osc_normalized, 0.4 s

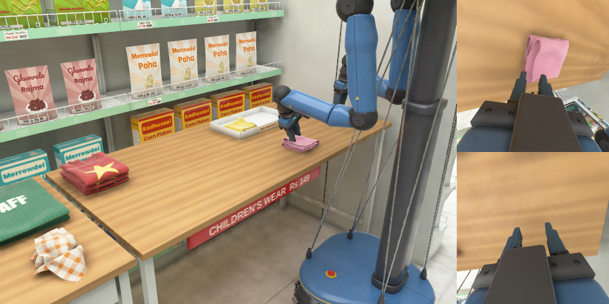R 365 -311 906, 14 0 -99, -3 -100 0, 50. L 322 140 874, -1 -46 -89, -2 -89 46, 28. Base. Camera -518 1423 1454, 64 -66 -40, -72 -69 -1

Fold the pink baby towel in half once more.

[0.000, 0.000, 0.000, 0.000, 0.000, 0.000, -0.06, -0.027, -0.042, 0.053, 0.337, -0.011, -0.005, 0.40, 0.000, 0.000, 0.000]
